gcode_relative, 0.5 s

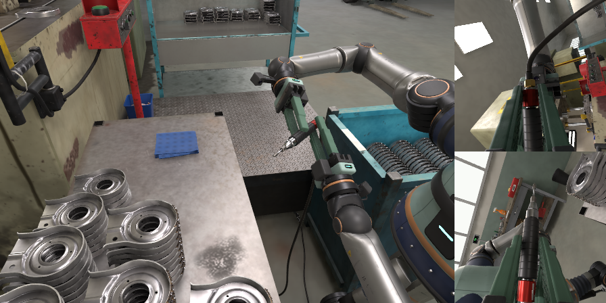R 354 -228 1098, 9 97 -22, 27 -24 -93, 22. L 305 -257 1091, 2 -92 40, 36 -37 -86, 20. Camera 596 308 1456, -13 -80 -59, -99 16 0

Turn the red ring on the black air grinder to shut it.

T1 G91 G1 X0.6 Y-0.1 Z0.3 A4.2 B3.5 C0.2 S0.2
T2 G91 G1 X1.2 Y-0.6 Z-1.0 A-15.7 B-13.4 C0.7 S0.0
